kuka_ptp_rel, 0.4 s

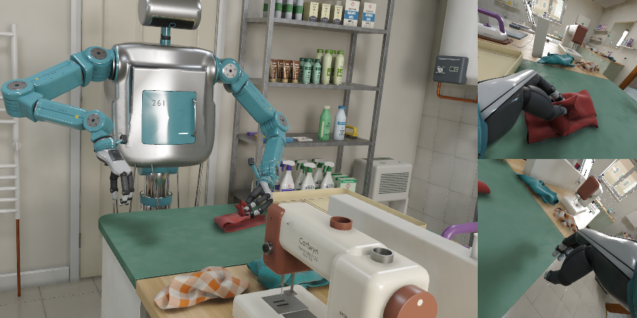R joints 51 61 -69 113 41 -53 43, 465 -251 982, 0 0 -100, 96 29 0, 36, tips 15 22 124, 21 72 126, 4 72 126. L joints 7 50 -46 96 21 2 90, 419 180 900, 18 -84 -51, -98 -20 -1, 0, tips 13 -34 125, 22 -49 125, 1 -50 126. Torso joints 428. Base. Camera 1821 -576 1417, -87 44 -21, 44 90 7

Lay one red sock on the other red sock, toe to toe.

R: GRIP(35.4)
L: PTP_REL {A1 0.17, A2 -0.45, A3 -0.17, A4 -0.42, A5 -0.09, A6 0.02, A7 -0.15}
L: GRIP(0.0)
L: SET_thumb({thumb_x -2.3, thumb_y 22.1, thumb_z 11.3})
L: SET_index({index_x 2.9, index_y -21.9, index_z 9.9})
L: SET_middle({middle_x -1.8, middle_y -15.9, middle_z 5.0})
